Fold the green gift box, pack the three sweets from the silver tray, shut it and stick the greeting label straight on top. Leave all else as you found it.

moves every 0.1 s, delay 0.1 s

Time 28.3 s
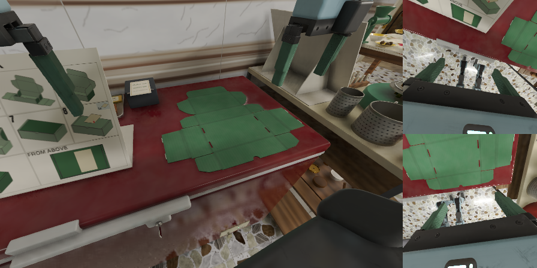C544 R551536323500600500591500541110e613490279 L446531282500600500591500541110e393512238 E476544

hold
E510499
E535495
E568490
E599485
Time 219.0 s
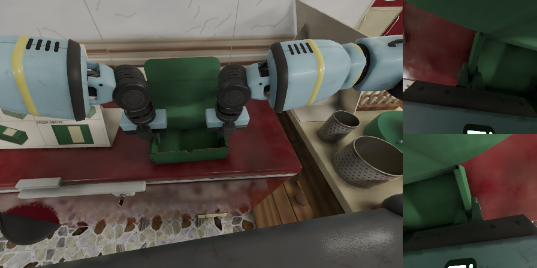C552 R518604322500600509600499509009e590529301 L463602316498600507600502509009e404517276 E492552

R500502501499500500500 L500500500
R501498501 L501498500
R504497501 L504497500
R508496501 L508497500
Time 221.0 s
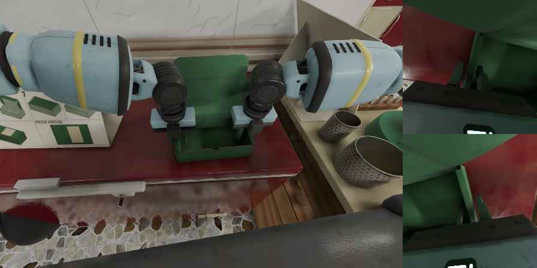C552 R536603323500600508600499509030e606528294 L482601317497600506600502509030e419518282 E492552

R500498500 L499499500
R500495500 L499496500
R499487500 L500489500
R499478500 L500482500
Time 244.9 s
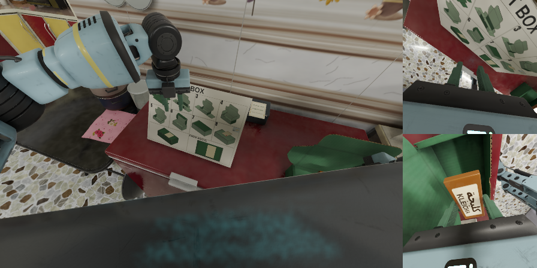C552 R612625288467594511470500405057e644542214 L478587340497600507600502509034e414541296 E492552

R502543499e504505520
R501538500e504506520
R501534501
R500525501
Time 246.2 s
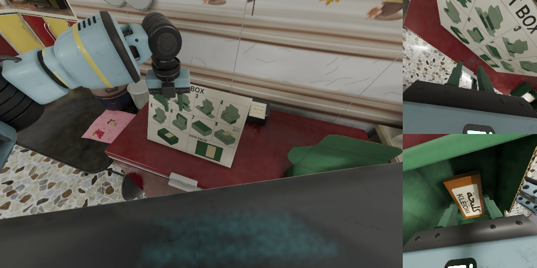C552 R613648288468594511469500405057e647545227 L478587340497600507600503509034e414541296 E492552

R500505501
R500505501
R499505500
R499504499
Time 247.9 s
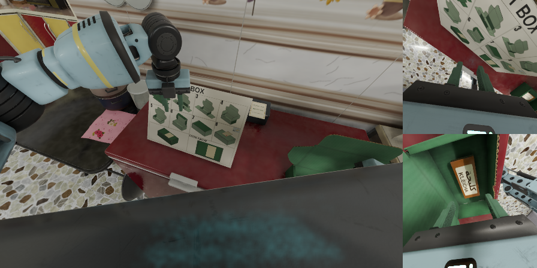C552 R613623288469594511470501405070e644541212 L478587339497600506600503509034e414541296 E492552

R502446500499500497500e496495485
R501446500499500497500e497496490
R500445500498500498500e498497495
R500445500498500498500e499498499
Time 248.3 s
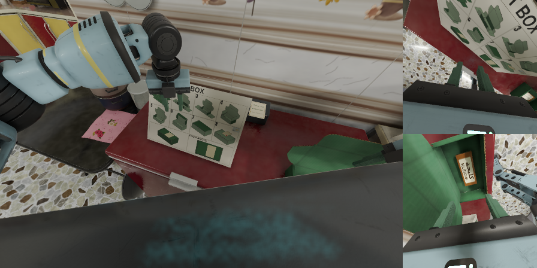C552 R613599288473596509469501405070e642540208 L478587340497600507600502509034e414541296 E492552

R501445500499500497500e500498503
R501450500499500498500e502498506
R500459501499499498500e503499509
R500477501
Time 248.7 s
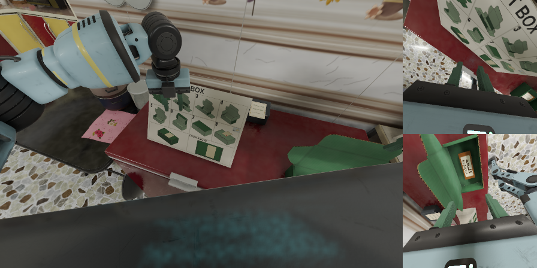C552 R614578288477597508470501405070e643539209 L478587340497600507600502509034e414541296 E492552

hold
R500499501
hold
hold
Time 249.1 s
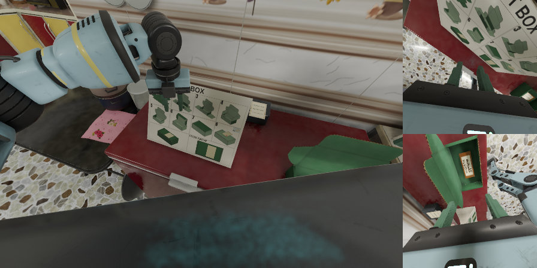C552 R614576287477597508470501405070e643538210 L478587339497600507600503509034e414541296 E492552

B500500506
B500500517
B500500530
B500500541
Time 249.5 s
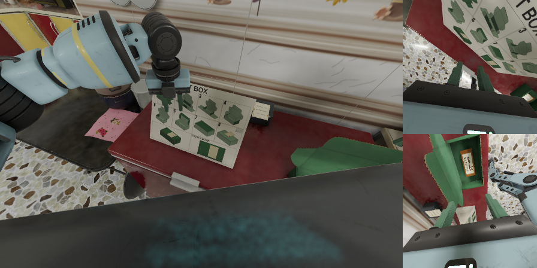C552 R614576287477597508470500405070e643538210 L478587339497600507600503509034e414541296 E492552

B500500551
B500500560
B500500567
B500500572
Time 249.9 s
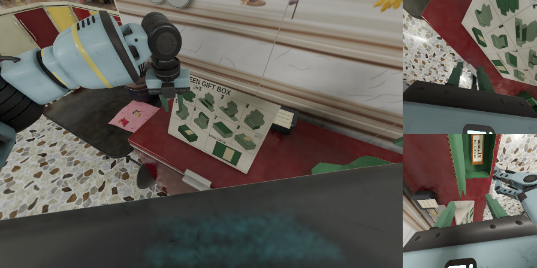C552 R614576287477597508470500405070e643538210 L478587339497600507600502509034e414541296 E492552

B500500574
B500500576
B500500575
B500500572
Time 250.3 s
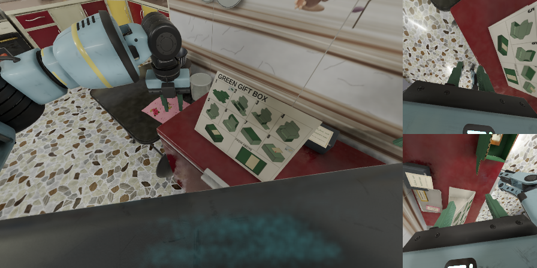C552 R614576287477597507470500405070e643538210 L478587339497600507600502509034e414541295 E492552

B500500568
B500500560
B500500552
B500500542
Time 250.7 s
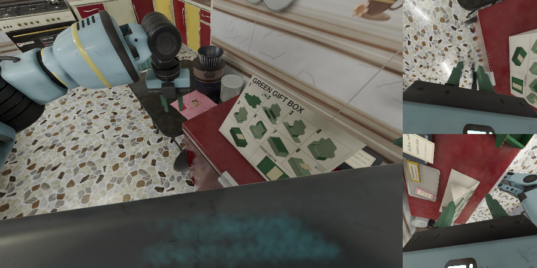C552 R614576287477597507470500405070e643538210 L478587339497600507600502509034e414541295 E492552

B500500532
B500500520
hold
hold
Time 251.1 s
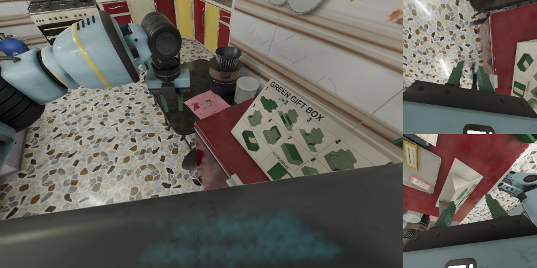C552 R614576287477597507470500405070e643538210 L478587339497600507600502509034e414541295 E492552

hold
hold
hold
R506500507500504500503
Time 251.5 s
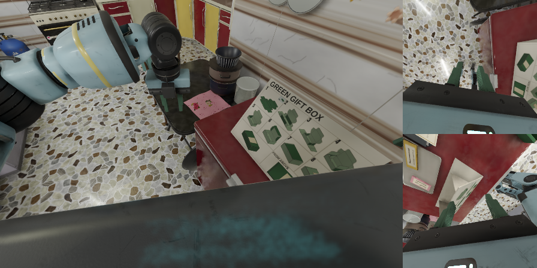C552 R614576287477597508470500405070e643538210 L478587339497600507600503509034e414541296 E492552

R514500515500508500496
R523501523500512499496
R529501528500516499496
R532501531500518499496
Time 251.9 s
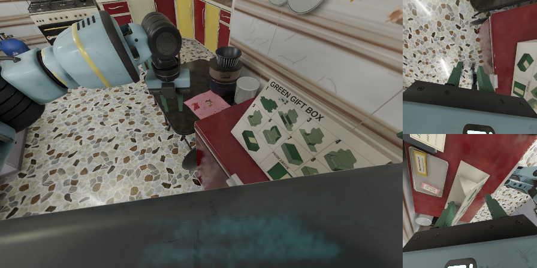C552 R623576296479597511454500411062e644537215 L478587339497600507600503509034e414541296 E492552

R532502531501517499497e504503521
R530508531501516499500
R527514530501515499500
R524522530501512499500
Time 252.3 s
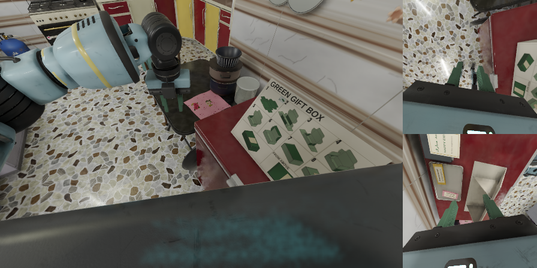C552 R636579310483597516434501425059e646538225 L478586339497600507600503509034e414541295 E492552

R522528530500510499500
R520530530500510499500
R519530529501510499500
R518531528501510499500
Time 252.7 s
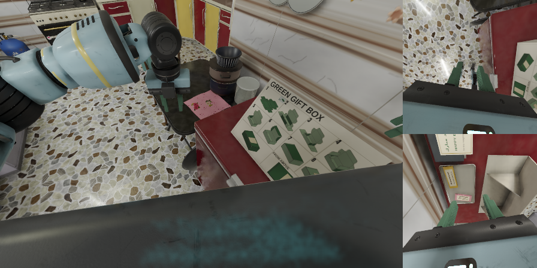C552 R645592323487597519423502436059e647540235 L478586339497600507600503509034e414541295 E492552

R517533527500509499500
R516537523500506499500
R514540520
R512542516
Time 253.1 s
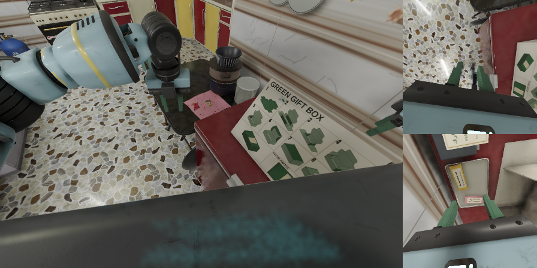C552 R652607333489598519417502444059e646544247 L478586339497600507600503509034e414541295 E492552

R510543515
R508543513
R506543512
R505540510
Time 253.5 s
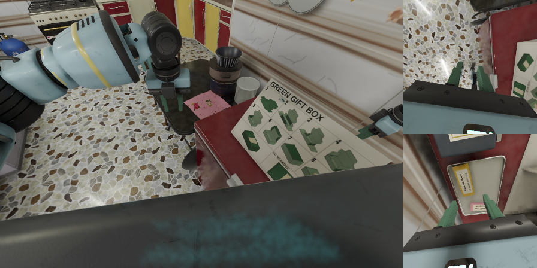C552 R656626339489597520417502444059e643550257 L478586339497600507600503509034e414541295 E492552

R504538507
R503533504
R502528502
R501520501
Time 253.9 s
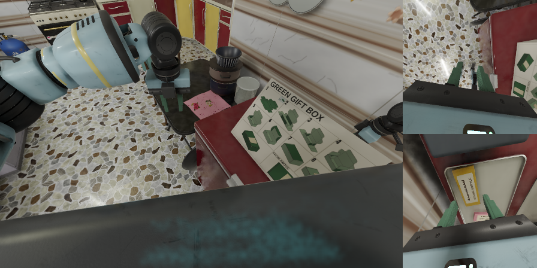C552 R657641341489597520417502444059e640556264 L478586339497600507600503509034e414541295 E492552

R499513500e497502505
R499507500
hold
R500501499
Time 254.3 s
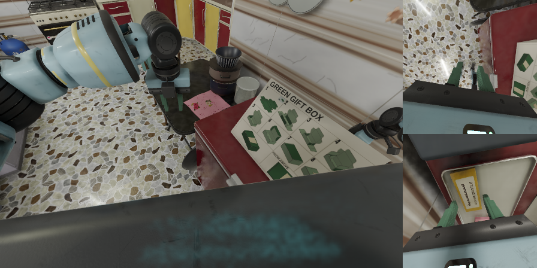C552 R657645342489597520417503444059e639557266 L478587339497600507600503509034e414541296 E492552

hold
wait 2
R501501500
R501504499
R500505499
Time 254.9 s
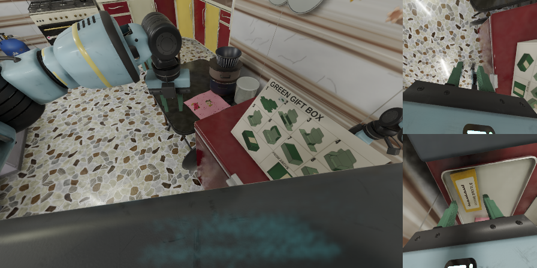C552 R657645342490597520418503444059e639557266 L478587339497600507600503509034e414541296 E492552

R500505499500501500500
R501505500
R501505500
R500505500
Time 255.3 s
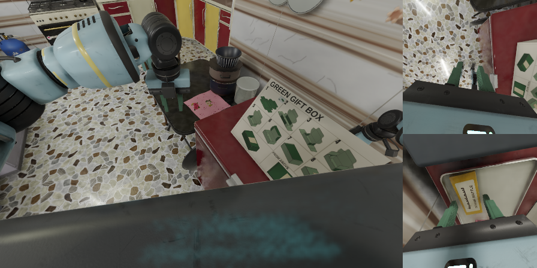C552 R657647341490597520417503444059e639558266 L478587339497600507600503509034e414541296 E492552

R499505500
R499505499
R500505498
R500506499
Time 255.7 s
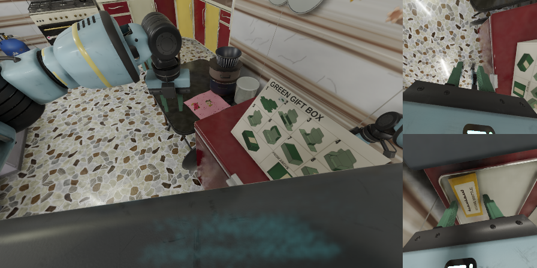C552 R657649341490597520417503444059e639559267 L478587339497600507600503509034e414541296 E492552

R500506500
R500504500
R500500500
hold
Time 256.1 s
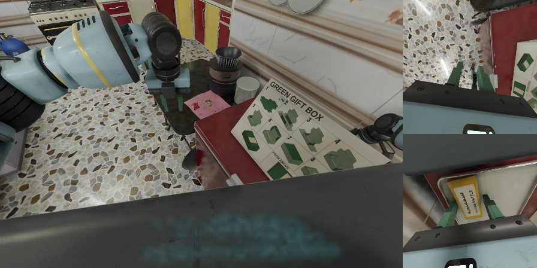C552 R657651341489597520417502444059e639560267 L478587339497600507600502509034e414541296 E492552

hold
hold
hold
hold
R501500500501500500496
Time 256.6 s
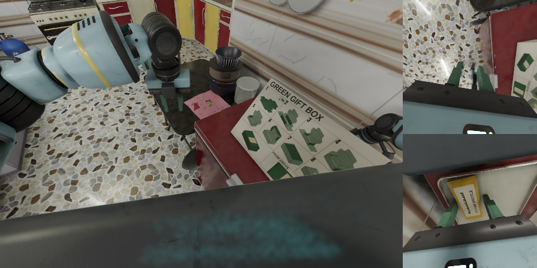C552 R657650341490597520417502444059e639560267 L478587339497600507600503509034e414541296 E492552

hold
R501501500500500500496
hold
R500501500500500500496
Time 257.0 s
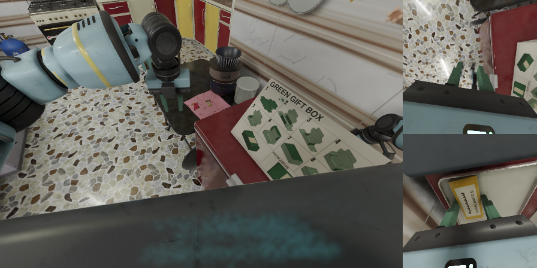C552 R657650341489597520417503444052e639560267 L478587339497600507600502509034e414541296 E492552

hold
R500500500500500500496
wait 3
R500495501
R500488501
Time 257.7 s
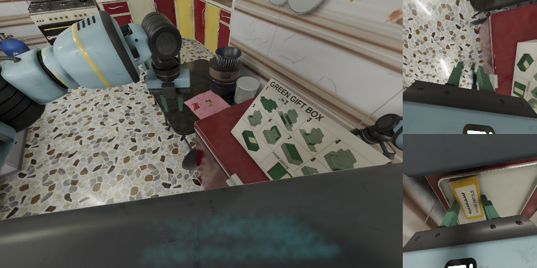C552 R657650340489597520417503444049e639559267 L478587339497600507600503509034e414541296 E492552

R500479500
R500473499
R500468498
R499466496500498500500
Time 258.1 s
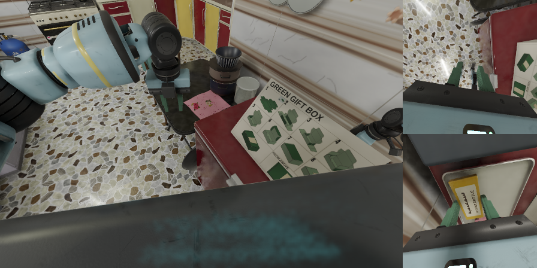C552 R657640341490597521417503444049e641554262 L478587339497600507600503509034e414541296 E492552

R498462495500496500500
R498459494499495501500
R499456494499495501500
R499455494500495500500
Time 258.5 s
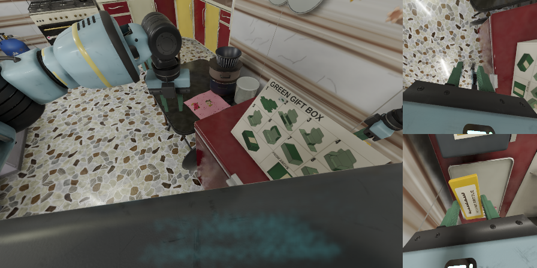C552 R657623338488597519420502439049e644548255 L478587339497600507600503509034e414541296 E492552

R500455494500495500500
R500455494499495501500
R500455494499495501500
R499455492500495500500
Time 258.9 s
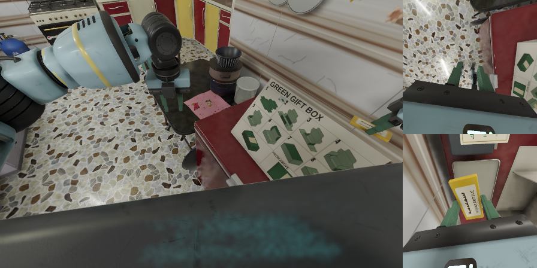C552 R657603336486597518425502434049e645545251 L478587339497600507600503509034e414541296 E492552

R495459490500495500500
R491463487500494500500
R484472481499493500500
R476479476499491501500e503497479
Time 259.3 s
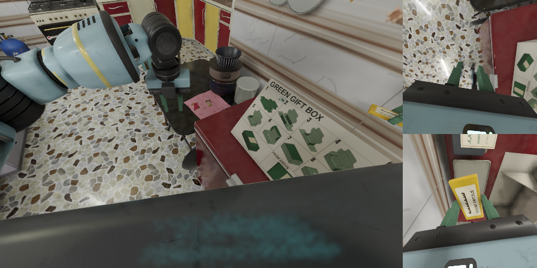C552 R654586330485597517431503427049e646542245 L478587339497600507600503509034e414541296 E492552

R471485473500491501500
R468488471500491501500
R467490469499490501500
R466489469499490501500
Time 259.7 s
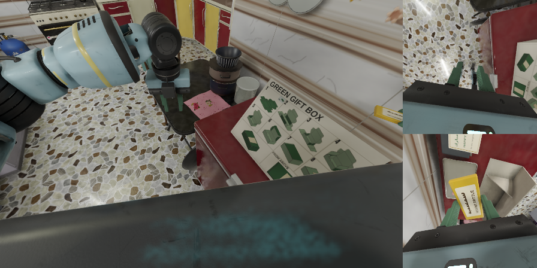C552 R641580318483597515442502419049e647540233 L478587339497600507600503509034e414541296 E492552

R466490470499490501500
R466492469499490501500
R466495468499490501500e498501477
R466497468499489501500
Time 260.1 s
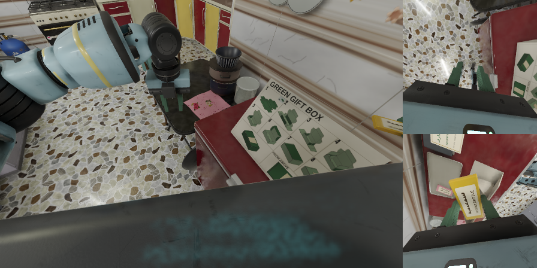C552 R627575305481598511455501411049e646539223 L478587339497600506600503509034e414541296 E492552

R468499470500490501500
R472501473500491501500
R480501479499493501500
R487500486499495501500
